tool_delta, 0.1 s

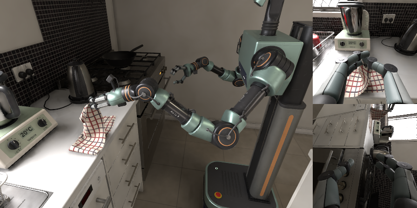R 106 452 1155, -83 26 -49, -23 -97 -13, 52, tips 0 -35 146, 12 34 147, -12 34 147. L -258 347 653, -94 29 20, 22 4 97, 0, tips 0 2 141, 12 3 141, -12 -7 145. Camera 1432, -1 49 87, 100 2 0

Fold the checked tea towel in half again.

R500500500500500500501t500500500i500500500m500500500 L503497500t500480487i500512493m500521488
